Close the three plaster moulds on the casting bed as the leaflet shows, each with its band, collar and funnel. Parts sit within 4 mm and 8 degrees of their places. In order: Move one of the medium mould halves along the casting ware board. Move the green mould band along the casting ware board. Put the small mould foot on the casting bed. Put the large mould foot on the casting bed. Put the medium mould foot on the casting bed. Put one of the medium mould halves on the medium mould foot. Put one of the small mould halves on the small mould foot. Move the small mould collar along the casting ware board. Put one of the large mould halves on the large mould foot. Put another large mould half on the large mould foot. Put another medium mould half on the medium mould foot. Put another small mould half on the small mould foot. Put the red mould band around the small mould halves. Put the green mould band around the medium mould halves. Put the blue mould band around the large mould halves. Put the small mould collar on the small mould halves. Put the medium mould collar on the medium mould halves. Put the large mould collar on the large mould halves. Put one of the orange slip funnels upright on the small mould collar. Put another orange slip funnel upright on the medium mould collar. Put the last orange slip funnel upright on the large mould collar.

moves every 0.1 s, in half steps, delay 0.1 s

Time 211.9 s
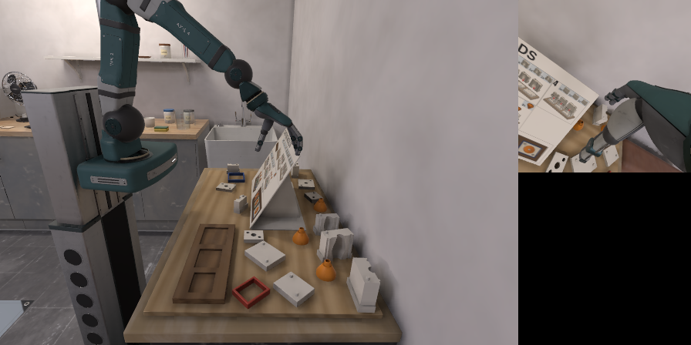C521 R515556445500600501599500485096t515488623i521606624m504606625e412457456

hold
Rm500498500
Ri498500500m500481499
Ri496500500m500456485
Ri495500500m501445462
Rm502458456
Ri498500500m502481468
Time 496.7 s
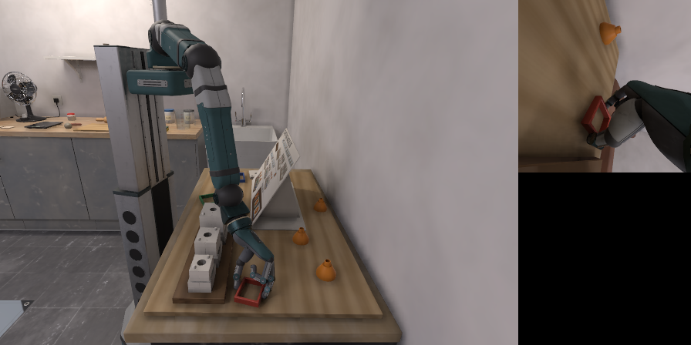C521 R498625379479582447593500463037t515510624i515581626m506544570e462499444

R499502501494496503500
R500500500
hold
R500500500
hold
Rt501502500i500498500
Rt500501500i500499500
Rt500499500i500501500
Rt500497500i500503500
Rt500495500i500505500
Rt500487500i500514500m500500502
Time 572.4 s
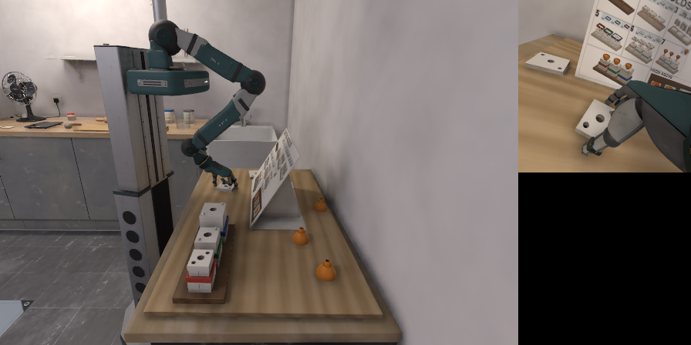C521 R466625531510594534596500472059t515496624i515598625m506544574e496514527

hold
R500502500t500505500i500494500
hold
R500502500t500505500i500495500
Rt499504500i500495500
Rt499505500i500495500
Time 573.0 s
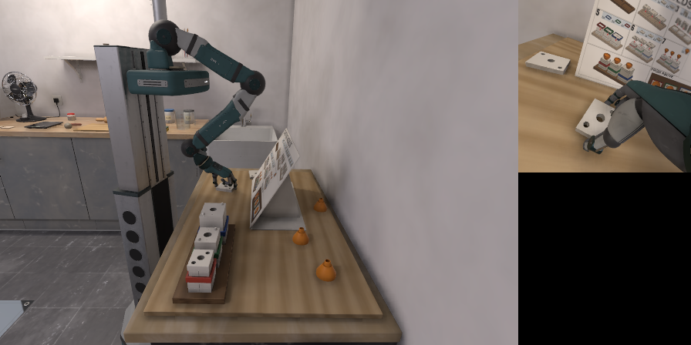C521 R466625531510594534596500472051t515501625i515592625m506544574e495515528

Ri500494500
Rt500501500i500498500
Rt501504500i501495500m500500499
Rt501509501i501491501m500500497
Rt501511500i501489500
R500500500500498500500t500509500i500491500m500500497
R500500500496496501500m500500497
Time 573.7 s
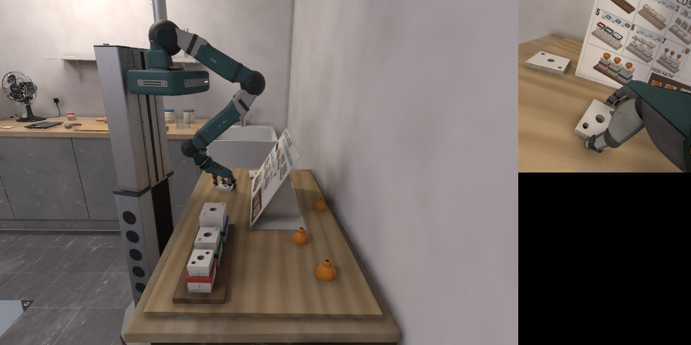C521 R466625531510594534596500472047t515504625i515588625m506544571e495515528

R501500501494492503500t500507500i500493500m500500497
R501500501494492503500t500506500i500494500m500500497
R499500501494494500500i500495500m500500497
R500500500497494500500t500505500i500496500
R500500500497496500500m500500499
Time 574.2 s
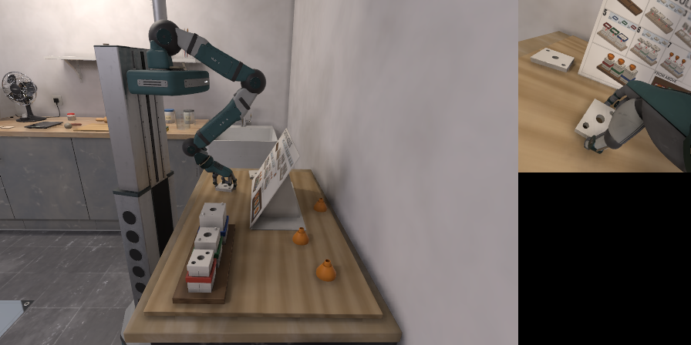C521 R466625531507595530598500478047t515503624i515588625m506544567e496513528

Rm500500501
R500500500
Rt500504501
Rm500500501
Rt500506501i501494501m500500501
Rt500511500i501490500
Rt500514500i501487500m500500498
Rm500500497
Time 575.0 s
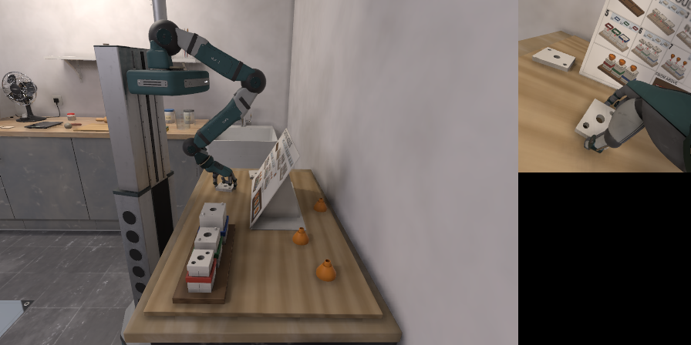C521 R466625531506595529598500479047t515504625i515588625m506544568e496513529

hold
Rm500500497
R500498500m500501498
R500484500
R501470496500502500500
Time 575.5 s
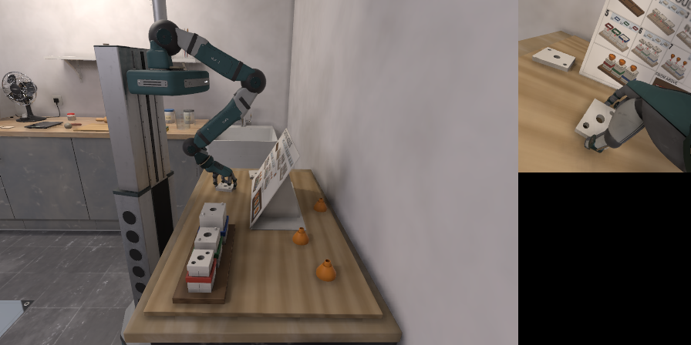C521 R466625531506595529598500479047t515504625i515588625m506544564e496513529

R503466486500508500500
R503470475500514500500
R504474460500522500500
R507476449500530500500
R508476439500536500500
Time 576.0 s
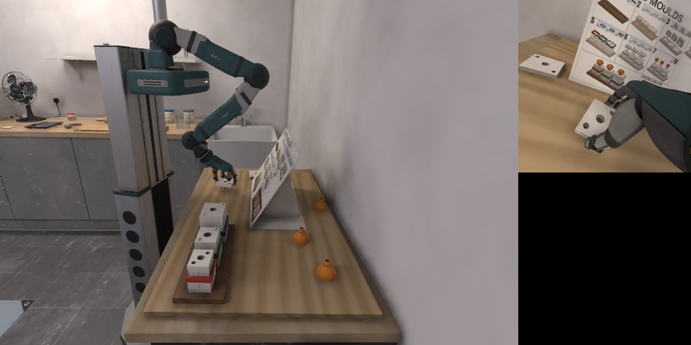C521 R467617526509595528595500470047t515504625i515588625m506545563e499508521

R508474434500538500500
R506474431500538500500
R508474428500538500500
R508472425500538500500
R507470421500540500500
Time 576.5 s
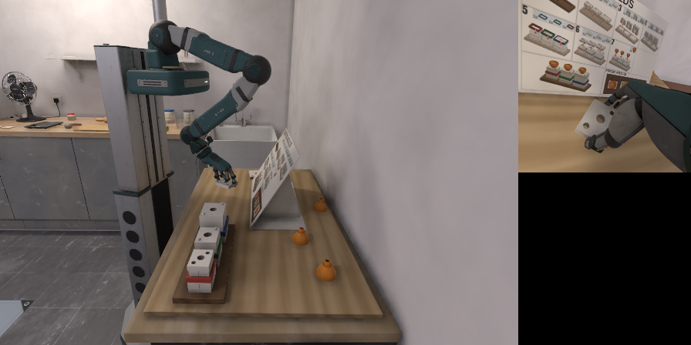C521 R470611509518595524580500440047t515504625i515588625m506545563e498502493

R507470415499540501500
R506468408499538501500
R506466403499538501500
R505464398500536500500
R503462397500534500500
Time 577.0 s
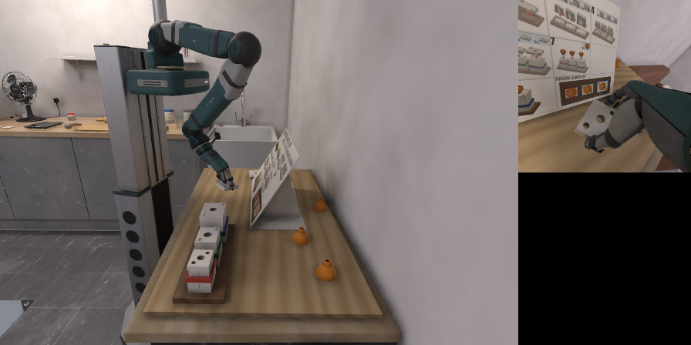C521 R472602486525596516554501416047t515504625i515588625m506545563e488487465

R501462397500532500500
R499460395499528501500
R498460397499524501500
R496470395499524501500
R495484394500522500500
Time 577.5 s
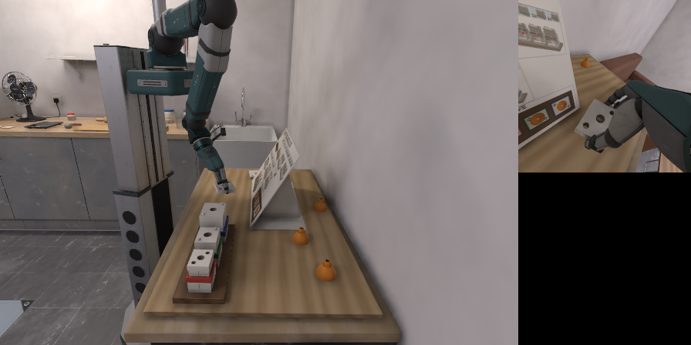C521 R473592459528596509529501404047t515504625i515588625m506545563e471464449

R491494392499520501500
R488498389499520501500
R487498388500520500500
R485498389500518500500
R484500396499516501500
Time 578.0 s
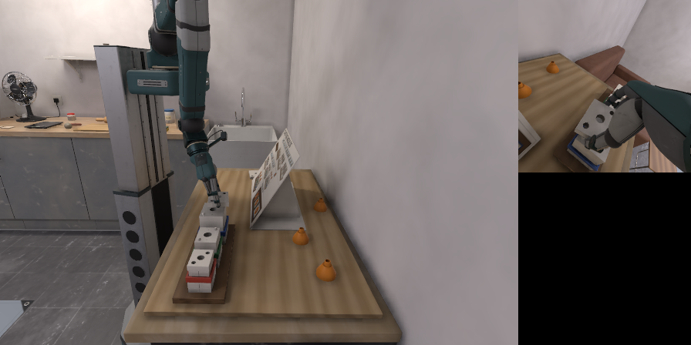C521 R471590430529596504510501400047t515504625i515588625m506545563e457454442

R482504406499514501500
R482514423499510501500
R486524442499508501500
R491530467
R493528484
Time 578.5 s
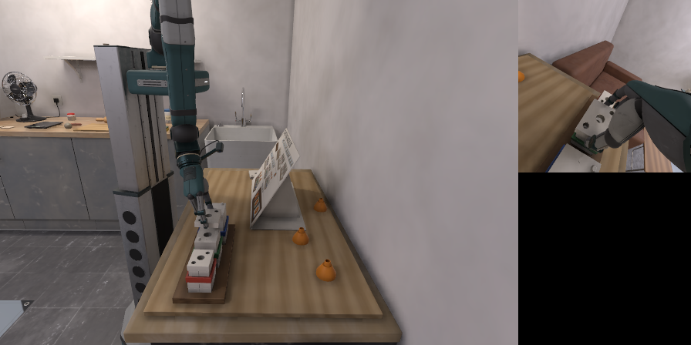C521 R467593408529596501499501400047t515504625i515588625m506545563e448456438

R496522496
R499512499
R500506500
R500502500
hold
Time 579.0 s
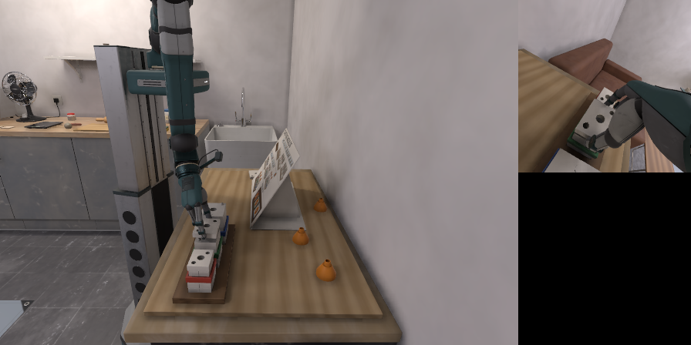C521 R467598406529596500498501400047t515504625i515588625m506545563e448461437

hold
R500504500499502499500
R500508500499504496500t502513500m500500499
R500512500
R500512500
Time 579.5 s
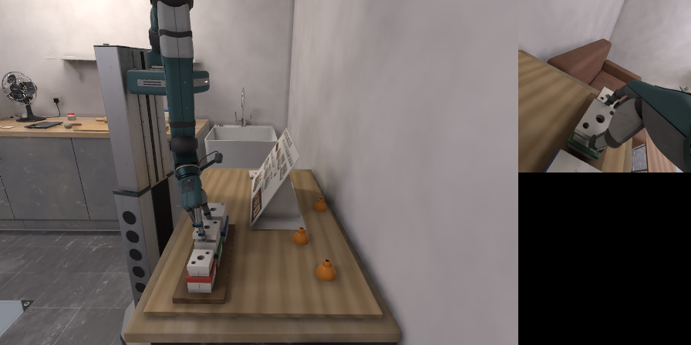C521 R467600406530595499497500400047t515504625i515588625m506545563e448462436

R500510500
R500508500
R500506500
hold
hold
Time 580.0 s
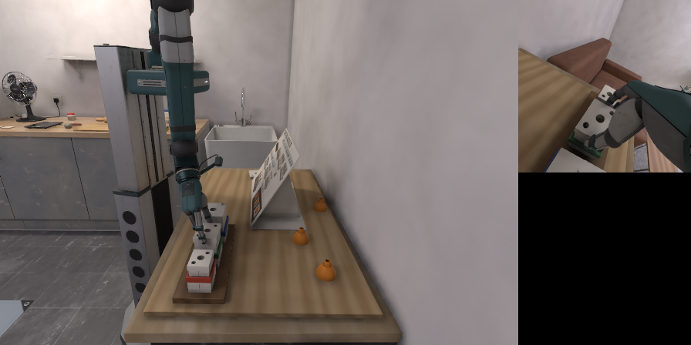C521 R467602406530595499497500400048t516503624i515588625m506545563e448465436

Rt500509500i500490500
Rt500503500i500497500
Rt500499500i500501500
Rt500497500i500503500
Rt500495500i500505500
Rt500494500i500507500m500499505
Rt500498500i501505500m500499506
Ri500502500m500500506
R500498500m500500506
R500484500m500500506
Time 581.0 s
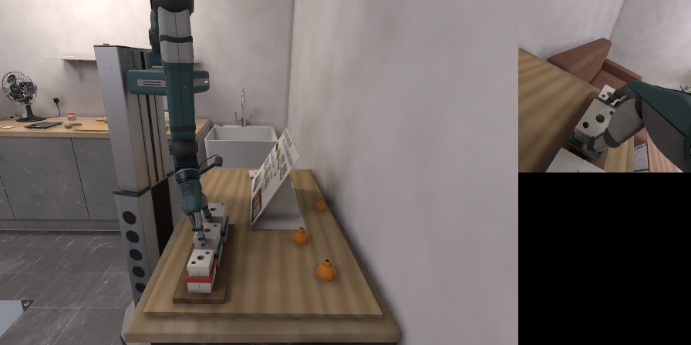C521 R467602406530595499497500400057t516498624i515596625m506544568e448465436

R500470500
R501460504
R501458513499498501500
R501468530497492503500
R503484550497488506500
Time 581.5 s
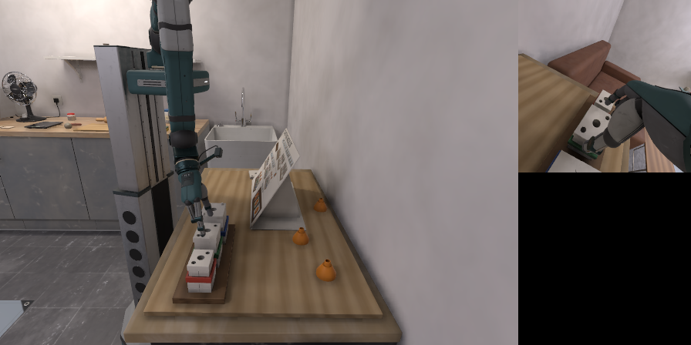C521 R467594407530595499497500400056t516499624i515596625m506544574e448457438

R507494574497484506500
R510496591496478507500
R509498605494474508500
R511500609491470508500
R511500612491468508500
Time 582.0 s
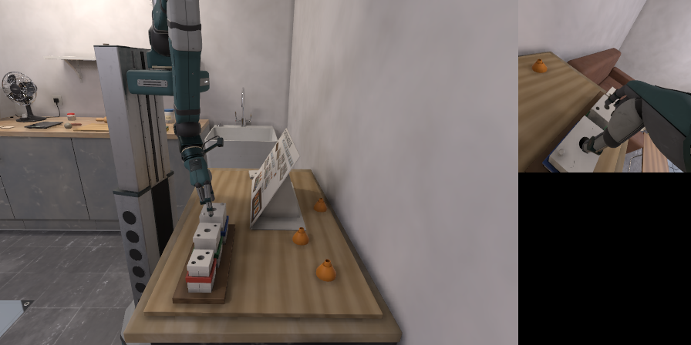C521 R468592427524597499514496401056t516499624i515596625m506544574e454456440

R512500611491466508500
R514504609493466507500
R514510604493464507500
R512518599493462507500
R511524592491462505500
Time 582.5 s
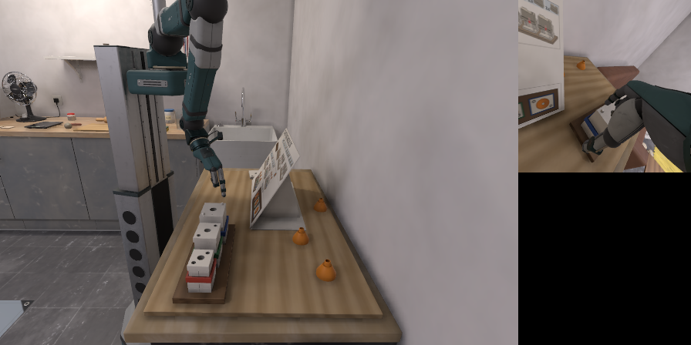C521 R470592455517598498544490411056t516499624i515596625m506544574e469465447

R511526586491464505500
R511522581493462504500
R511516578493462504500
R510512574491462503500
R509510569491464503500
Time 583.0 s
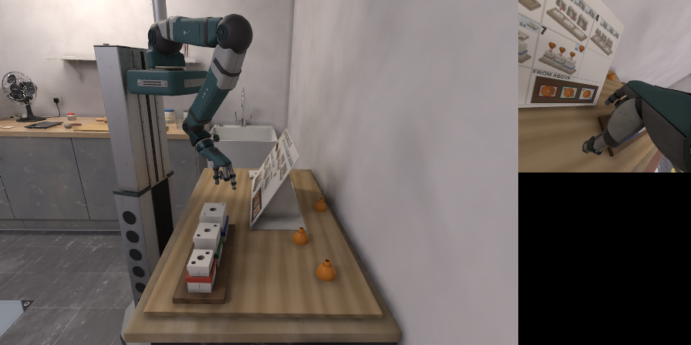C521 R472598476513599495572487432056t516499624i515596625m506544574e485480460

R509508567493464501500
R509506564493462501500
R509506564491462503500
R509506561493462501500
R507506560493462501500
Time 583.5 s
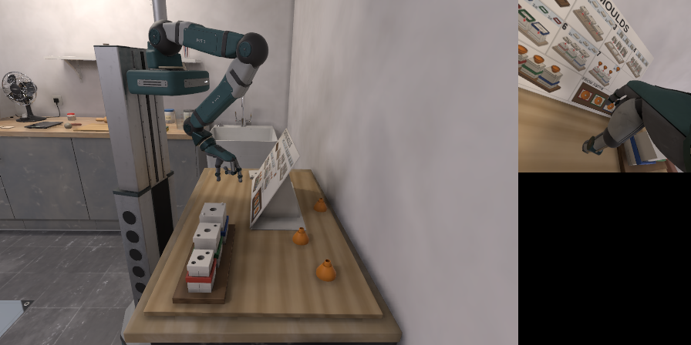C521 R475600493513599491591485461056t516499624i515596625m506544574e496489479

R507506557492462500500
R507506557492462500500
R507506557492464500500
R507506557493464498500
R509506555492462497500
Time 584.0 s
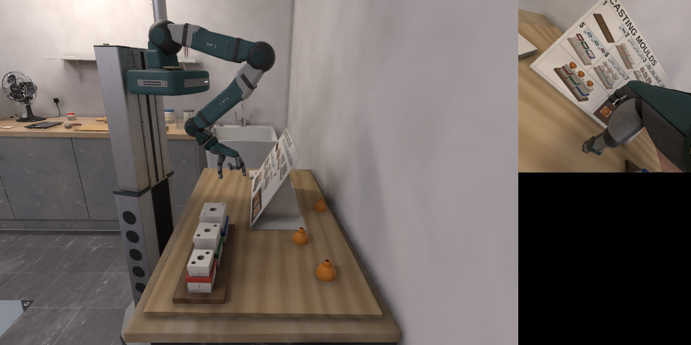C521 R477602508516598488598483495056t516499624i515596625m506544574e502492501

R509506555490462498500
R509506555490462498500
R509506555492464497500
R507508557490464496500
R507508557490464496500
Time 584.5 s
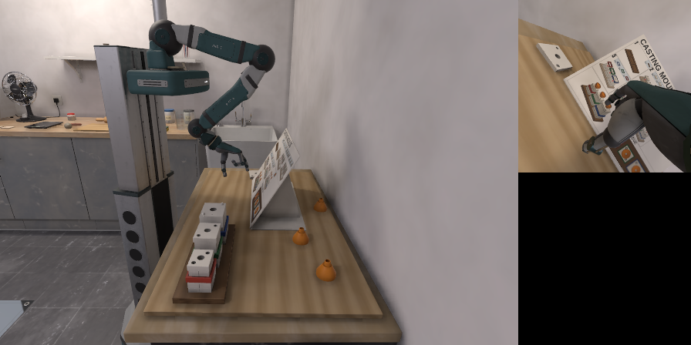C521 R479603522522596486594483530056t516499624i515596625m506544574e503493523

R509508558490464496500
R512508558489464494500
R512508558489464494500
R510508560489464491500
R512510561489464491500
